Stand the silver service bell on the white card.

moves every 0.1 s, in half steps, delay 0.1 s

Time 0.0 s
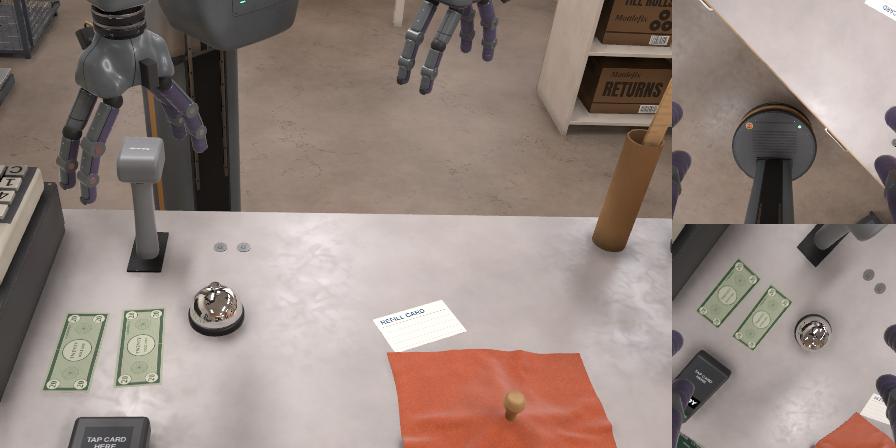C538 R444636455500600500566500575151t522413676i522587676m478587676r478413676e365584525 L554630529500600500434500425151t522588676i522412676m478412676r478588676e572586631

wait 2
R498504500
R496510499500502500500
R493516497502504500500e495516497
R493522495502504498500e493524495
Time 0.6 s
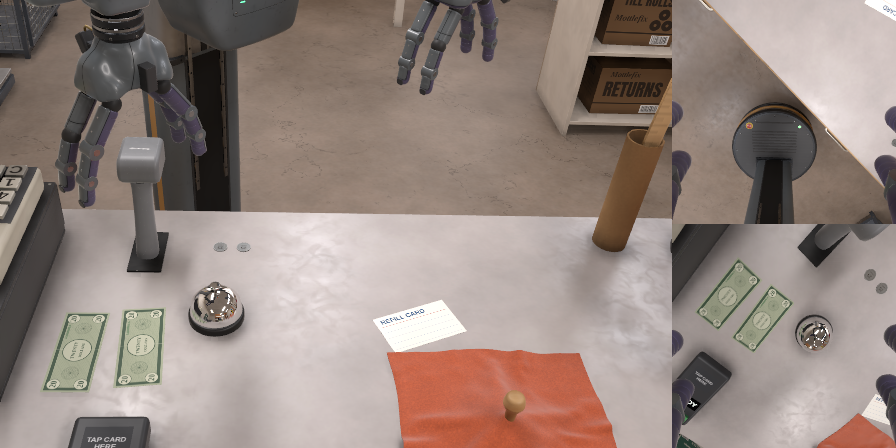C538 R443638455500600501567499574151t522413676i522587676m478587676r478413676e364586524 L554630529500600500434500425151t522588676i522412676m478412676r478588676e572586631

R493530493502504498500e491526497
R493536495502504498500e493528495
R495542495502506498500e495532493
R499546496e495534493
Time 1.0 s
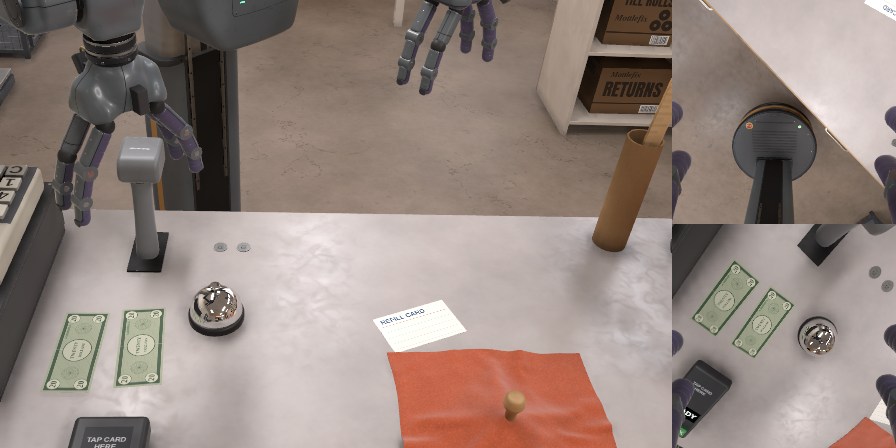C538 R442646454502600502570497571151t522413676i522587676m478587676r478413676e363592523 L554630529500600500434500425151t522588676i522412676m478412676r478588676e572586631

R504550497502504500500e498536490 L500500502
R508552499502504500500e502538488
R514554500502502500500e502544488
R523554503e508542485
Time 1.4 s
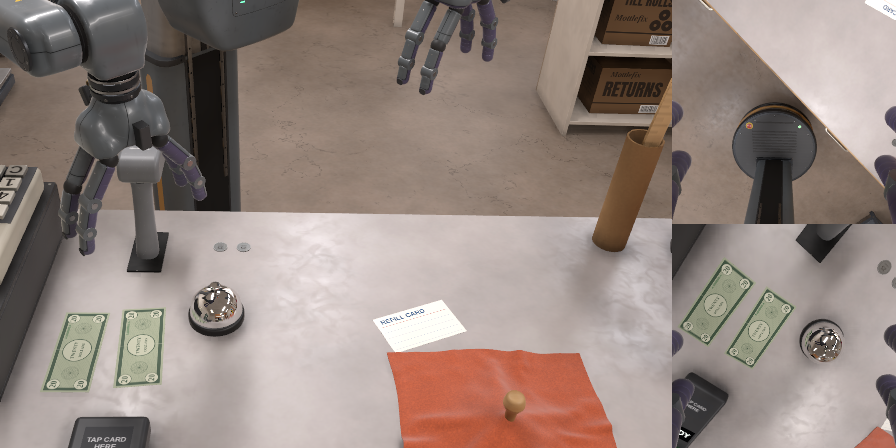C538 R444658453503600504572495570151t522413676i522587676m478587676r478413676e363601521 L554630529500600500434500425151t522588676i522412676m478412676r478588676e572586631

R527554504502500500500e510540484
R531552505e512538484
R535546507500498500500e517534481
R540544508e519530481
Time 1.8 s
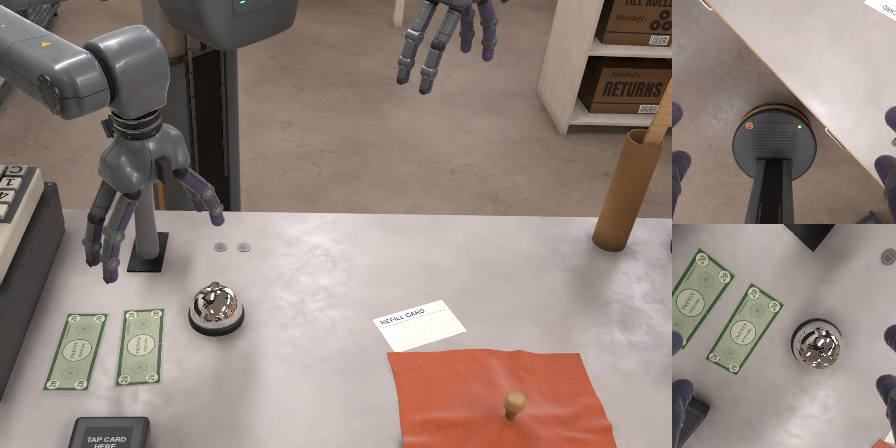C538 R451669454503600505571494570151t522413676i522587676m478587676r478413676e366609517 L554630529500600500434500425151t522588676i522412676m478412676r478588676e572587631

R542538508498496502500
R540534508496496503500
R538530508496496501500
R536524509496494501500
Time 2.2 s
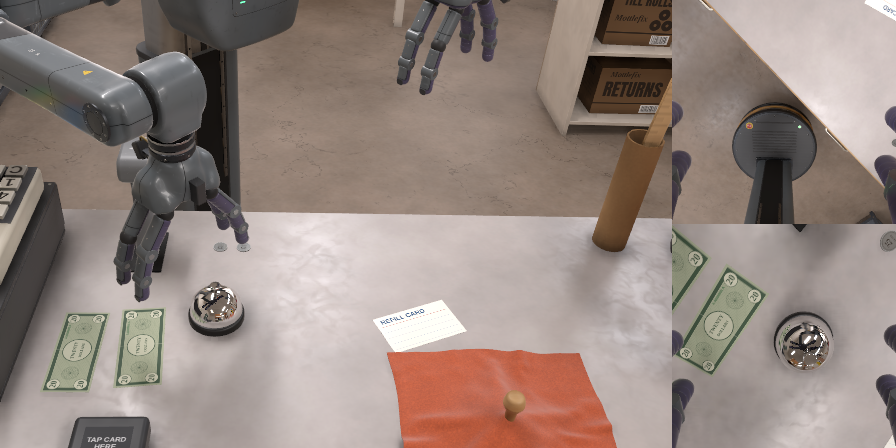C538 R460677456502600503569497572151t522413676i522587676m478587676r478413676e371615513 L554630529500600500434500425151t522588676i522412676m478412676r478588676e572586631

R533518507e520508487 Le500502500
R530514508496496501500
R527512506496496501500
R521510505
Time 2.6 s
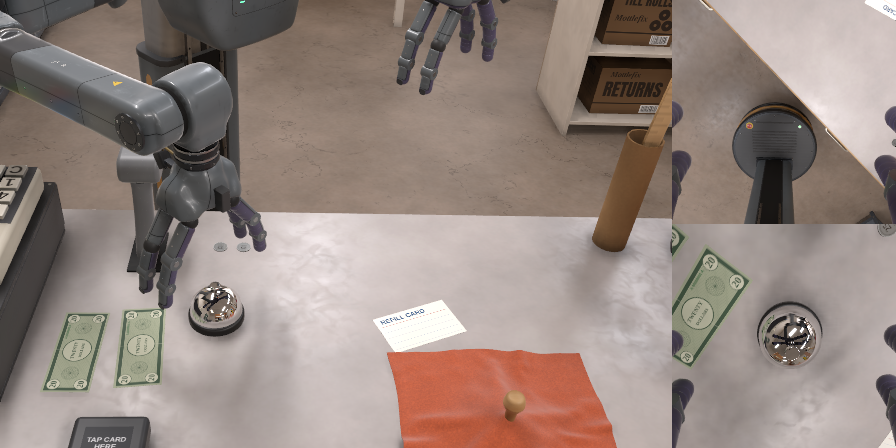C538 R466681457501600501567499575151t522413676i522587676m478587676r478413676e374617511 L554630529500600500434500425151t522588676i522412676m478412676r478588676e572587631

R510506502498498502500
hold
hold
hold
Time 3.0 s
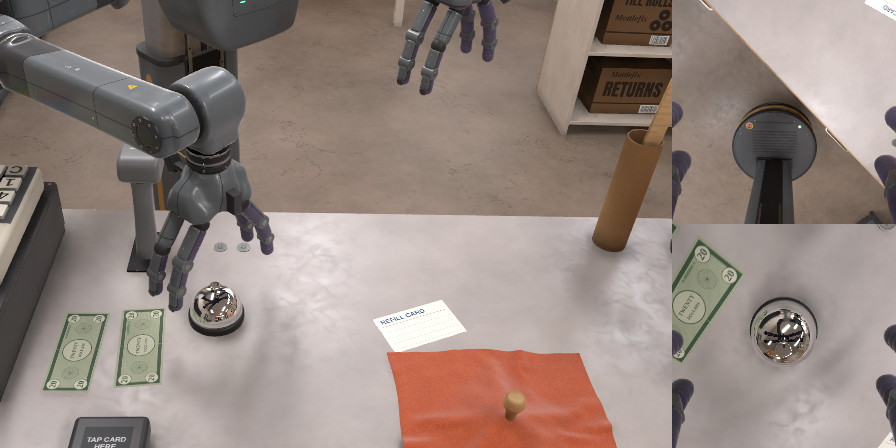C538 R467681457500600500566500575151t522413676i522587676m478587676r478413676e376618510 L554630529500600500434500425151t522588676i522412676m478412676r478588676e572587631

hold
R500532502t500504500i500496500m500496500r500504500
R500566502t500512500i500488500m500488500r500512500
R500580500t500511500i500489500m500489500
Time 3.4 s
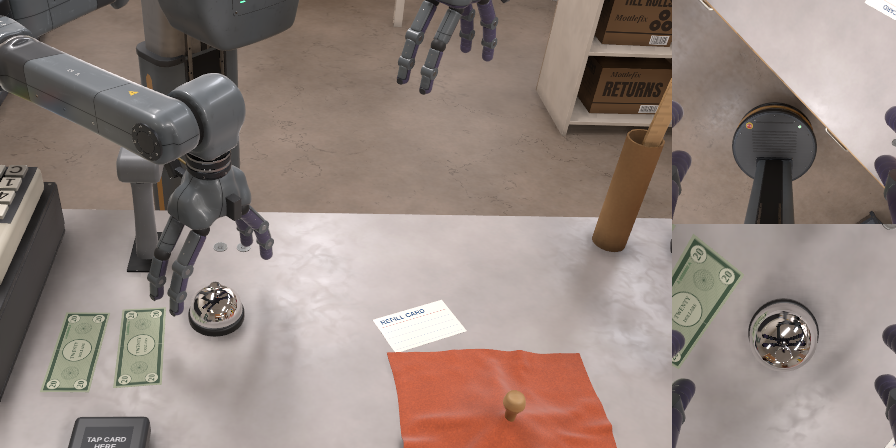C538 R467689457499600500566500575144t522418676i522581676m478581676r478419676e376618510 L554630529500600500434500425151t522588676i522412676m478412676r478588676e572587631

R500576498t500509500i500489500m500489500r500511500
R500556500t500506500i500489500m500489500r500511500
R498534502t500505500i500489500m500489500r500511500
R498514500t500506500i500489500m500489500r500511500
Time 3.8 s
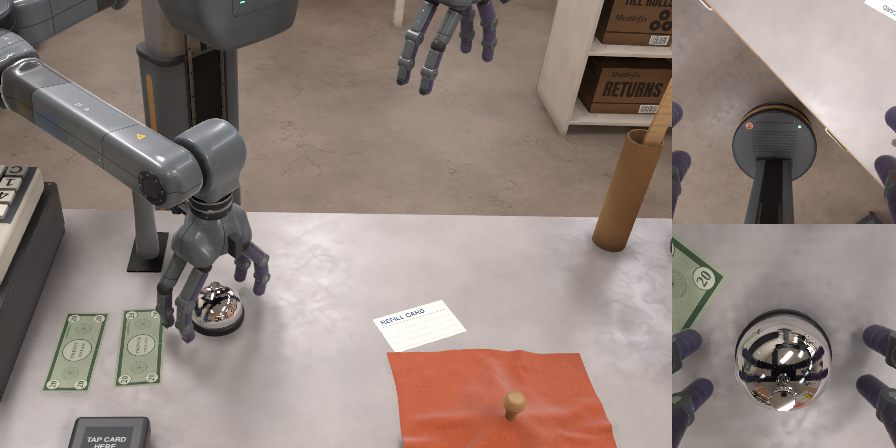C538 R467701457499600500566500575118t522429676i522567676m478567676r478433676e377621510 L554630529500600500434500425151t522588676i522412676m478412676r478588676e572587631

Rt500507500i500496500m500496500r500504500
Rt500508500i500496500m500496500r500504500
Ri500501500m500501500r500500499
Rt500505501i500485500m500485500r500515500
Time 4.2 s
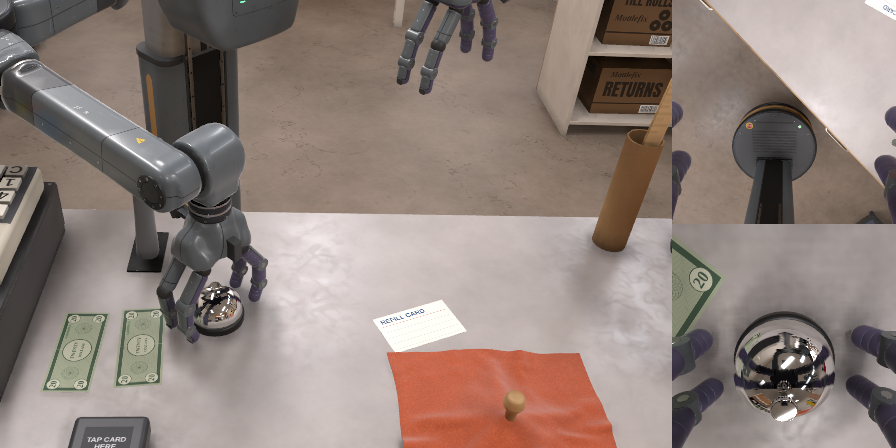C538 R467702457500600500566500575104t522438676i522561676m478561676r478439676e376621510 L554630529500600500434500425151t522588676i522412676m478412676r478588676e572587631

Rt500499500i500499500m500499500r500501500
Rt500503500i500496500m500496500r500505501
Rt500504499i500496500m500496500r500505500
Rt500512499i500489499m500489499r500511499
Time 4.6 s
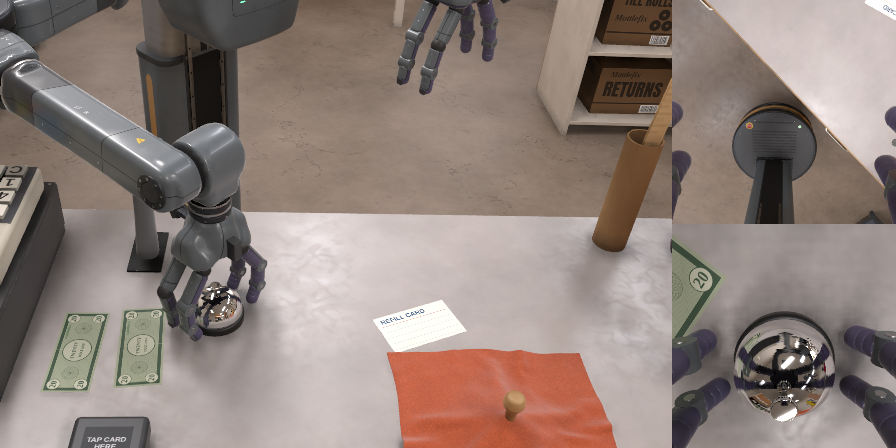C538 R467702457500600500566500575093t522442676i522554676m478554676r478447677e376621510 L554630529500600500434500425151t522588676i522412676m478412676r478588676e572587631

Rt500511499i500489499m500489499r500511499
Rt500511500i500488500m500488500r500512500
Rt500512500i500488500m500488500r500512500
Rt500512500i500488500m500501500r500499500
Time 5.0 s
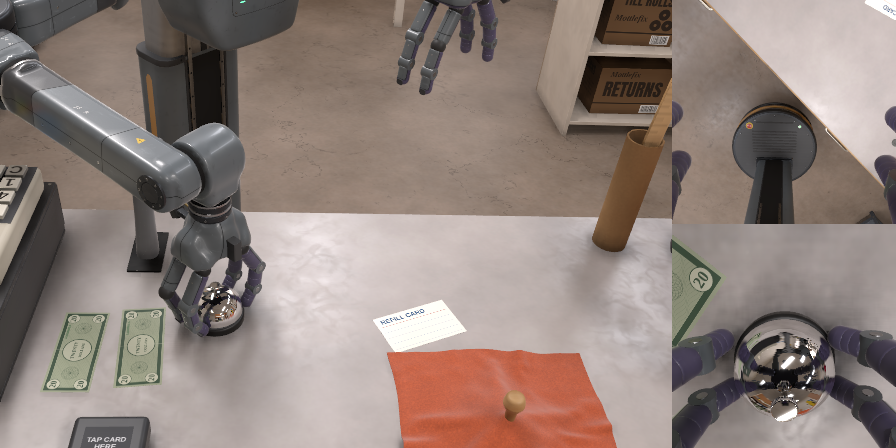C538 R467702457500600500566500575065t522457676i522541676m478543676r478457676e376621510 L554630529500600500434500425151t522588676i522412676m478412676r478588676e572587631

Rt500512500i500501500m500501500
Rt500507498i500487497m500485497r500515497
Rt500519494i500467490m500464490r500534491
Rt500531489i500449479m500447480r500548482
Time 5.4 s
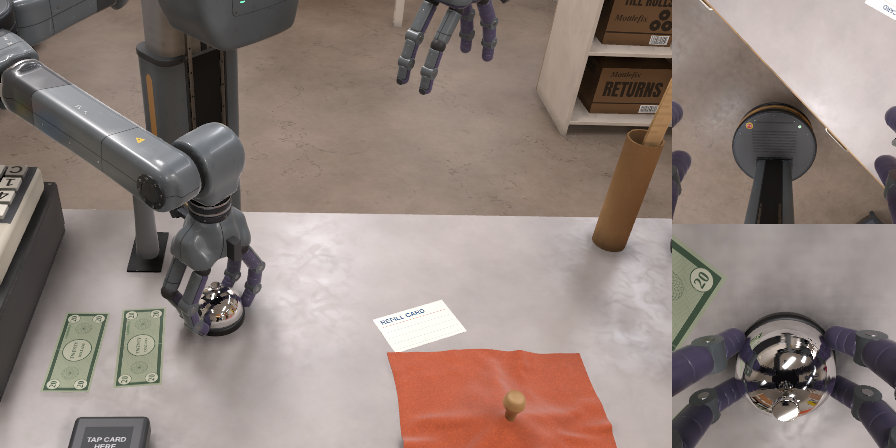C538 R467702457500600500566500575057t522462675i522538676m478542676r478458676e376621510 L554630529500600500434500425151t522588676i522412676m478412676r478588676e572587631

Rt500533488i500450479m500447479r500551480
hold
Rm500449480
hold
Rt499531489
R500494500
R502474500
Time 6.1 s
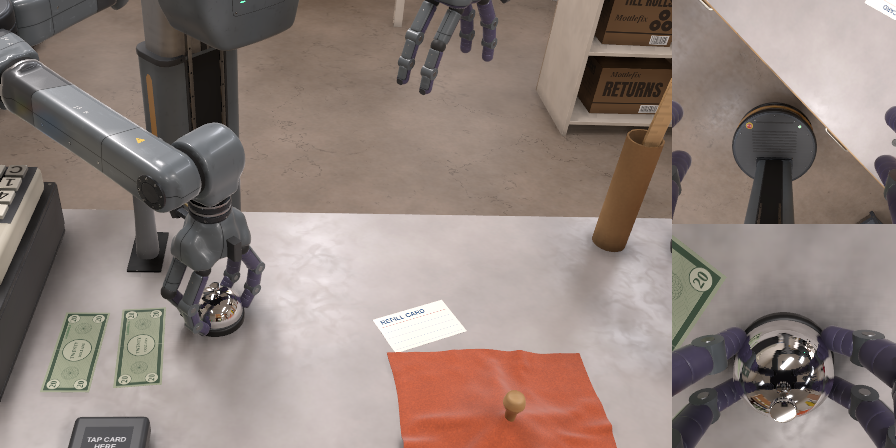C538 R467702457500600500566500575055t523463675i522538676m478541676r478458675e376620510 L554630529500600500434500425151t522588676i522412676m478412676r478588676e572587631

R510452500
R529434502
R537434502
R524460500500500500500e517496489
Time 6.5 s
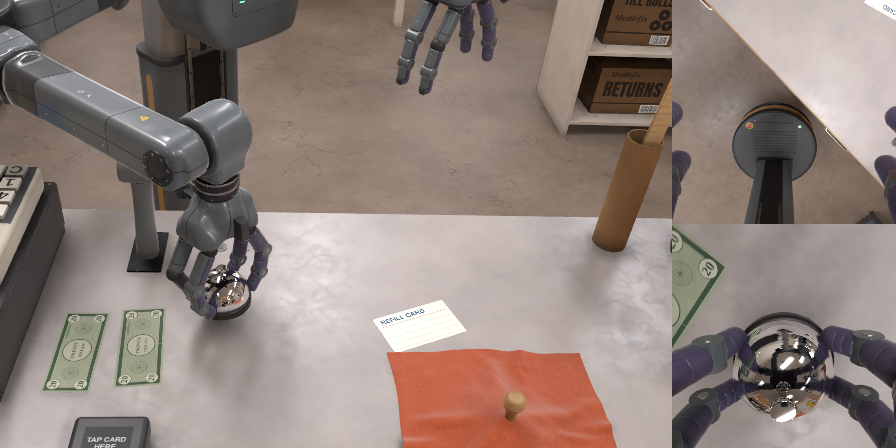C538 R472689457500600500566500575055t523463675i522538676m478541676r478458675e379621508 L554630529500600500434500425151t522588676i522412676m478412676r478588676e572587631

hold
hold
hold
hold
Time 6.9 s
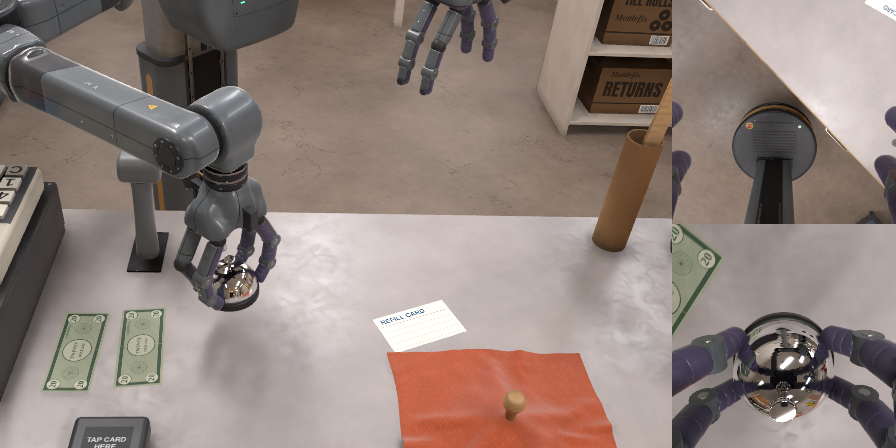C538 R473688457500600500566500575055t523463675i522538676m478541676r478458675e380620508 L554630529500600500434500425151t522588676i522412676m478412676r478588676e572587631

hold
R503498504
hold
hold
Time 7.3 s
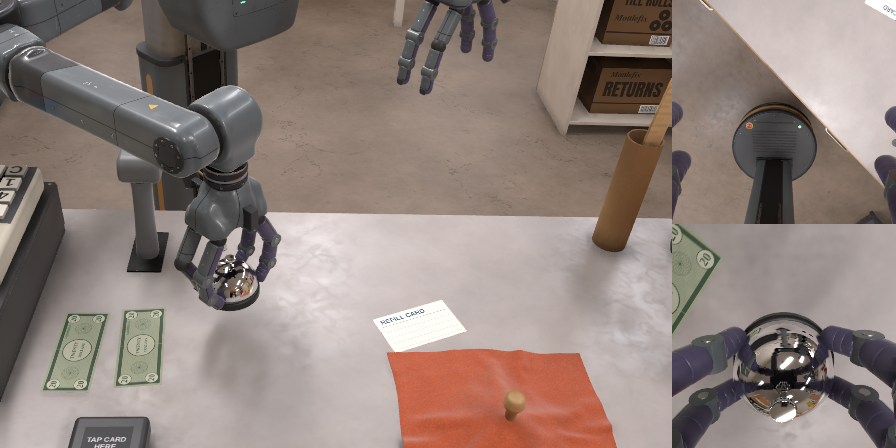C538 R473688457500600500566500575055t523463675i522538676m478541676r478458675e380620508 L554630529500600500434500425151t522588676i522412676m478412676r478588676e572587631

R532498499
R567498500
R595500499
R611500497
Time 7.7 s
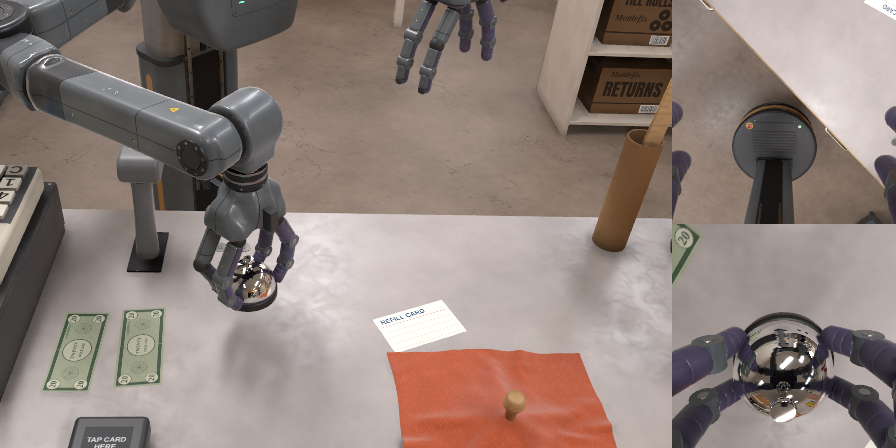C538 R485688457500600500566500575055t523463675i522538676m478541676r478458675e390624503 L554630529500600500434500425151t522588676i522412676m478412676r478588676e572587631

R613498498
R609496501
R608498503
R608500503i501451478m501449479r501551480
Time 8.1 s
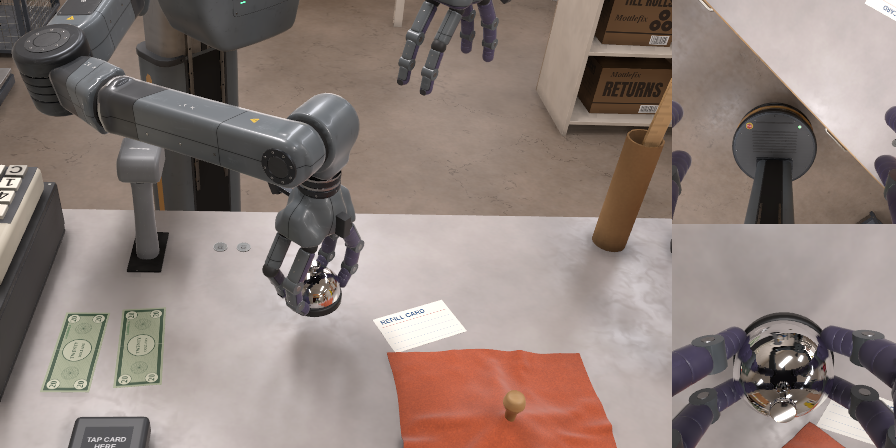C538 R510688456500600501566500575055t523463675i522537676m478541676r478458675e413628498 L554630529500600500434500425151t522588676i522412676m478412676r478588676e572587631

R610498503i501451478m501449479r501551480
R610496503i501451478m501449479r501551480
R609500501i501451478m501449479r501551480
R603508500i501451478m501449479r501551480
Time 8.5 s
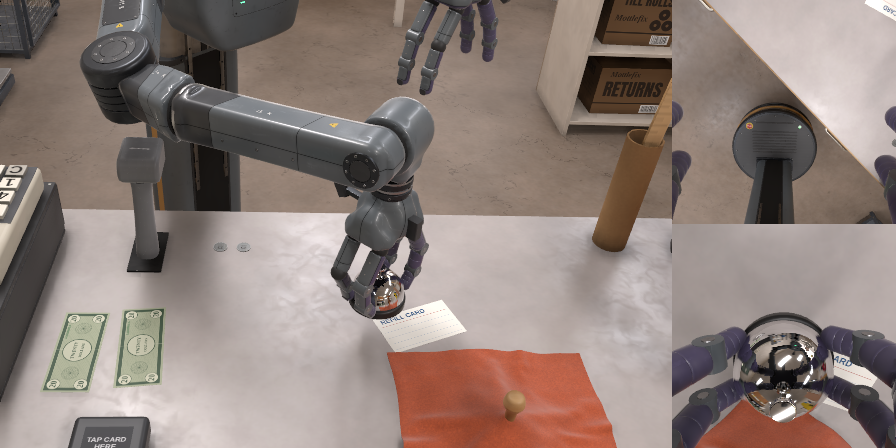C538 R534688456499600501566500575055t523463675i522537676m478541676r478458675e438629500 L554630529500600500434500425151t522588676i522412676m478412676r478588676e572587631

R577530502i501451478m502449479r502551480
R547550503t498531489i502451478m502449479r502551480
R522552499i502451478m502449479r502551480
R506542499i502451478m502449479r502551480
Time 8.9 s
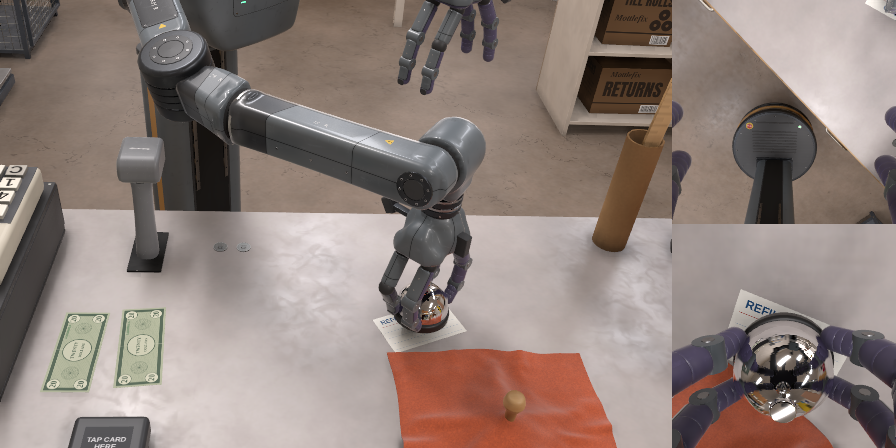C538 R546697457499600501566500575055t523463675i522537676m478541676r478458675e452630504 L554630529500600500434500425151t522588676i522412676m478412676r478588676e572587631

R498530498i502451478m502449479r502551480
R498518500i502451478m502449479r502551480
R500506500i502451478m502449479r502551480
Ri502451478m502449479r502551480
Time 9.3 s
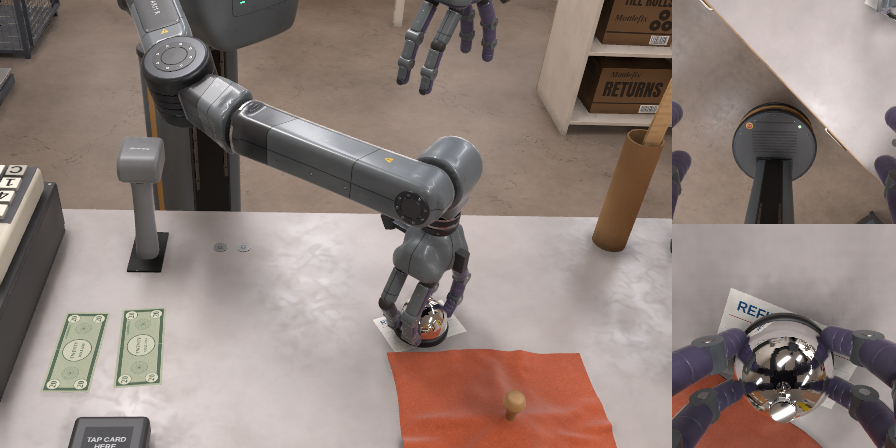C538 R546702457500600500566500575055t523463675i522537676m478541676r478458675e452632504 L554630529500600500434500425151t522588676i522412676m478412676r478588676e572587631

Ri502451478m502449479r502551480
Ri502451478m502449479r502551480
Ri502451478m502449479r502551480
Ri502451478m502449479r502551480
R498500500i502451478m502449479r502551480
Ri502451478m502449479r502551480
Ri502451479m502449480r502551480
Ri502451478m502449479r502551480
Ri502451478m502449479r502551480
Ri502451478m502449479r502551480
Rt499516496i501473492m501472493r501528493
R498496500t500501500i500499500m500499500r500501500
R498488500t500499500i500501500m500501500r500499500
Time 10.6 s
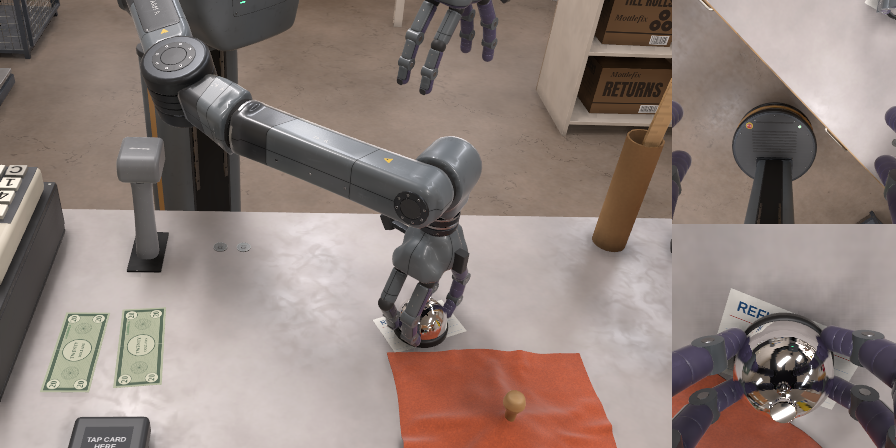C538 R546702457500600500566500575056t523463675i522538676m478542676r478458675e451632504 L554630529500600500434500425151t522588676i522412676m478412676r478588676e572587631

R500478502t500498500i500503500m500502500r500498500
R500458502t500497500i500503500m500503500r500497500
R498432500t500491500i500509500m500507500r500493500
R494414503t500483500i500517500m500515500r500485500
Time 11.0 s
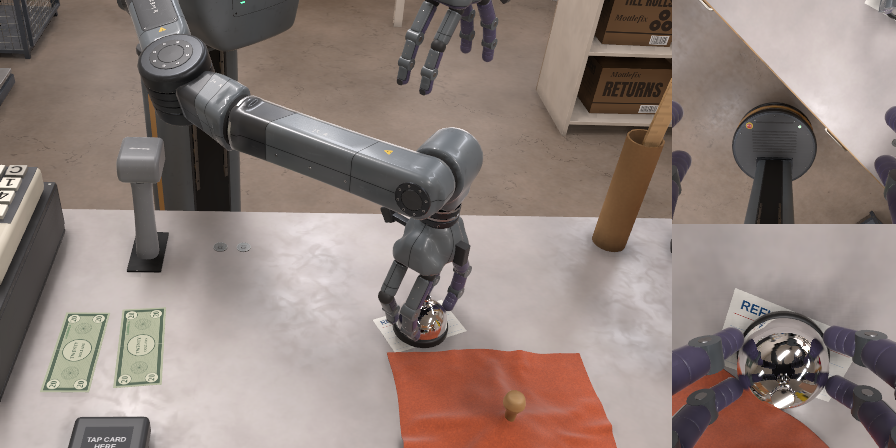C538 R546695457500600500566500575063t523459675i522541676m478545676r478454676e450629503 L554630529500600500434500425151t522588676i522412676m478412676r478588676e572587631

R490408512t499479501i500522500m500519500r500480500
R483414519t499484501m500514500r500487500
R479424522
R482448517
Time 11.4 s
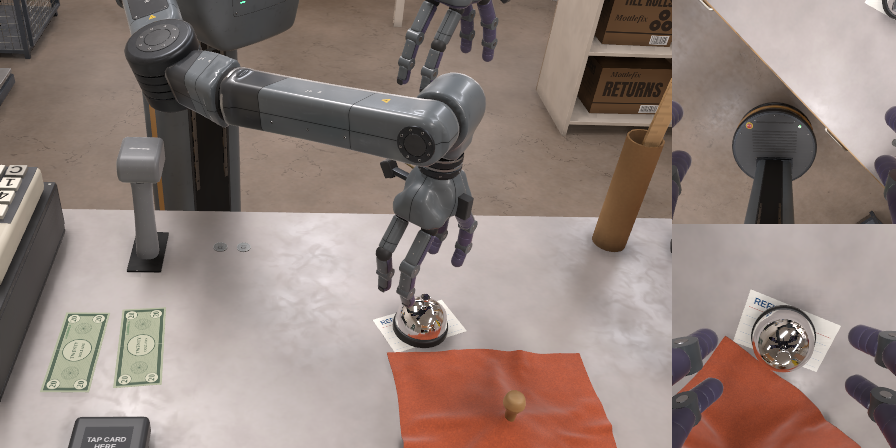C538 R543676460500600499566500575107t522437676i522563676m478564676r478436676e445623500 L554630529500600500434500425151t522588676i522412676m478412676r478588676e572587631

R493476509
hold
hold
hold
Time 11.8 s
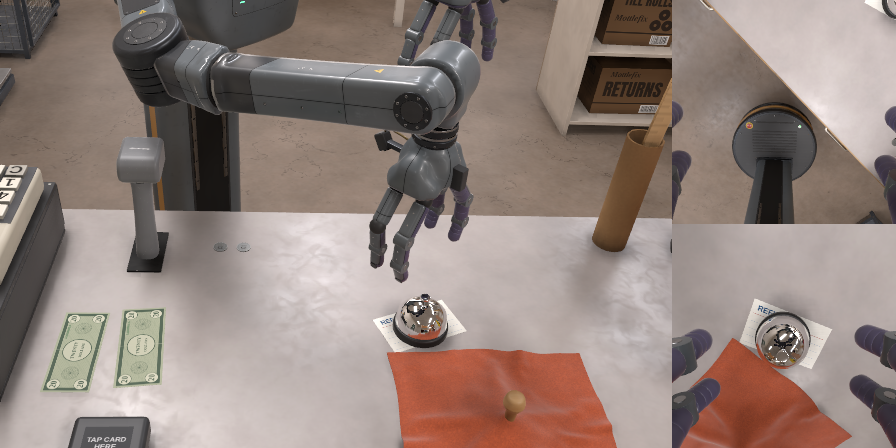C538 R542671461500600500566500575109t522435676i522564676m478565676r478436676e444622500 L554630529500600500434500425151t522588676i522412676m478412676r478588676e572587631

hold
hold
hold
R500500500
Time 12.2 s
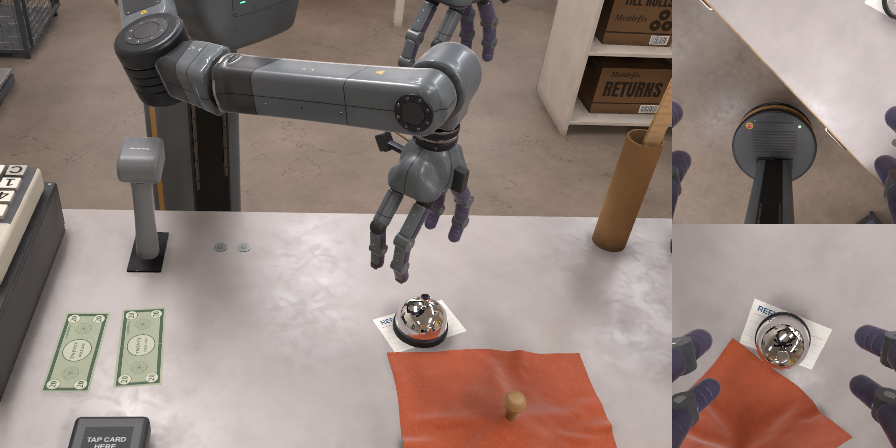C538 R541671461500600500566500575109t522435676i522564676m478565676r478436676e444622500 L554630529500600500434500425151t522588676i522412676m478412676r478588676e572587631

hold
hold
hold
hold
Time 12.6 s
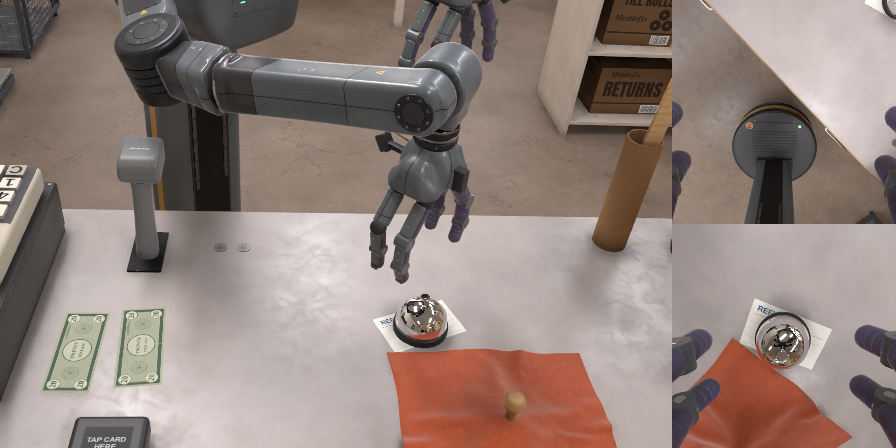C538 R541671461500600500566500575109t522435676i522564676m478565676r478436676e444622500 L554630529500600500434500425151t522588676i522412676m478412676r478588676e572587631

hold
hold
hold
hold
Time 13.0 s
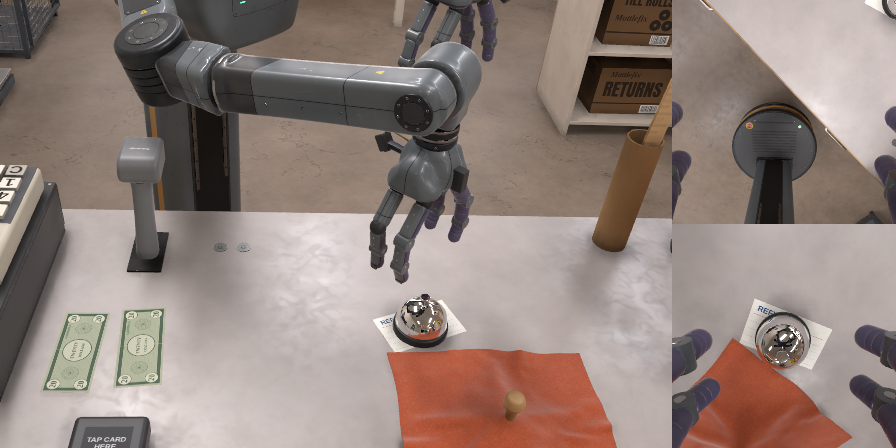C538 R541671461500600500566500575109t522435676i522564676m478565676r478436676e444622500 L554630529500600500434500425151t522588676i522412676m478412676r478588676e572587631

done
